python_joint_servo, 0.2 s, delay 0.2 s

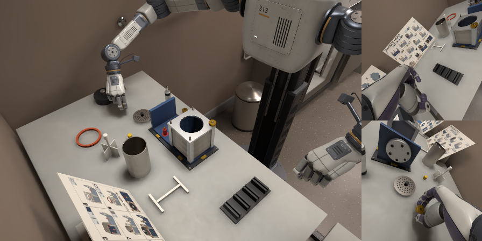R joints 53 68 -73 76 117 -50 -68, 532 -417 920, 0 0 -100, 54 84 0, 19, tips 15 30 124, 24 63 125, 6 64 125, -9 41 58, -21 40 52. L joints 77 94 -80 125 87 -50 4, 433 354 1098, 0 0 -100, -88 48 0, 20, tips 17 -23 106, 17 -72 108, 6 -44 74, -10 -40 66, -22 -39 59. Torso joints 808. Base. Camera 907 404 1678, -46 -53 -71, -73 68 -3
right.servo_j([0.926, 1.190, -1.269, 1.334, 2.047, -0.877, -1.188])
right.gripper.move(0.019)
right.move_thumb(0.015, 0.030, 0.124)
right.move_index(0.024, 0.063, 0.125)
right.move_middle(0.006, 0.064, 0.125)
right.move_ring(-0.009, 0.041, 0.058)
right.move_little(-0.021, 0.040, 0.052)
left.servo_j([1.336, 1.646, -1.399, 2.188, 1.514, -0.867, 0.063])
left.gripper.move(0.020)
left.move_thumb(0.017, -0.023, 0.106)
left.move_index(0.017, -0.072, 0.108)
left.move_middle(0.006, -0.044, 0.074)
left.move_ring(-0.010, -0.040, 0.066)
left.move_little(-0.022, -0.039, 0.059)
torso.move(0.808)
base.move(0.000, 0.000, 0.000)

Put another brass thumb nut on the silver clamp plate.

right.servo_j([0.932, 1.192, -1.270, 1.344, 2.040, -0.879, -1.174])
right.gripper.move(0.004)
right.move_thumb(0.017, 0.043, 0.120)
right.move_index(0.023, 0.056, 0.123)
right.move_middle(0.006, 0.059, 0.123)
right.move_ring(-0.010, 0.043, 0.056)
right.move_little(-0.021, 0.042, 0.051)
left.move_middle(0.006, -0.043, 0.073)
left.move_little(-0.021, -0.039, 0.059)
